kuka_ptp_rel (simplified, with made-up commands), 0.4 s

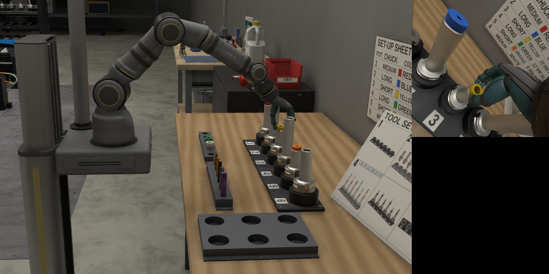R joints 6 35 14 89 -18 21 12, 617 61 142, 0 0 -100, 99 10 0, 26, tips 13 18 105, 20 57 105, 5 56 105. Torso joints 573. Base. Camera 211 -1543 616, 9 95 -30, 100 -9 2

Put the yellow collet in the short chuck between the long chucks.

PTP_REL {A1 0.01, A2 -0.04, A3 0.00, A4 0.05, A5 0.00, A6 -0.02, A7 0.00}
GRIP(44.4)
SET_thumb({thumb_x -0.1, thumb_y -5.9, thumb_z 0.0})
SET_index({index_x 0.0, index_y 9.4, index_z 0.0})
SET_middle({middle_x 1.0, middle_y 10.6, middle_z -0.1})
